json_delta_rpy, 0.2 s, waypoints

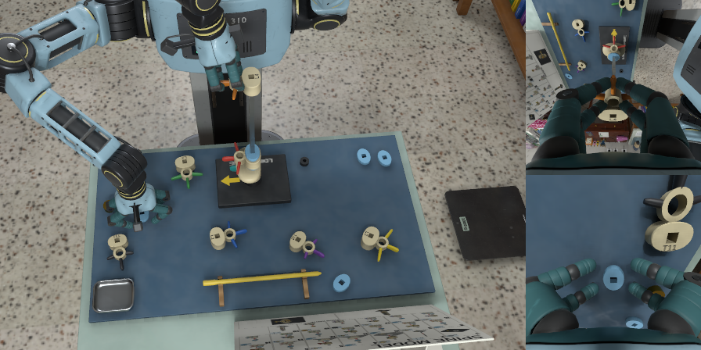R 458 -210 21, -1 0 -100, 14 -99 0, 38, tips 19 -27 111, 19 27 112, -19 28 112, -19 -27 111. L 374 6 379, 1 20 -98, -100 -1 -1, 2, tips 19 9 129, 19 -9 129, -19 -16 131, -19 16 131. Base. Camera 1106 1 1219, -53 5 -85, 8 100 1

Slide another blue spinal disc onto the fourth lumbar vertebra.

{"right": {"position": {"x": 0.6, "y": 0.2, "z": -17.7}, "rotation": {"roll": 0.2, "pitch": -0.5, "yaw": -0.4}, "thumb": {"thumb_x": 0.0, "thumb_y": -1.1, "thumb_z": 0.4}, "index": {"index_x": 0.0, "index_y": 0.5, "index_z": -0.1}, "middle": {"middle_x": 0.0, "middle_y": -0.5, "middle_z": 0.3}, "ring": {"ring_x": 0.0, "ring_y": -0.5, "ring_z": -0.1}}, "left": {"position": {"x": -0.1, "y": 0.2, "z": -17.9}, "grip": 0.00, "thumb": {"thumb_x": 0.0, "thumb_y": -11.1, "thumb_z": -5.0}, "index": {"index_x": 0.0, "index_y": 18.0, "index_z": -9.1}, "middle": {"middle_x": 0.0, "middle_y": 28.8, "middle_z": -15.8}, "ring": {"ring_x": 0.0, "ring_y": -27.6, "ring_z": -14.7}}, "base": {"forward": -0.1, "left": 0.1, "turn_left": 0.0}}
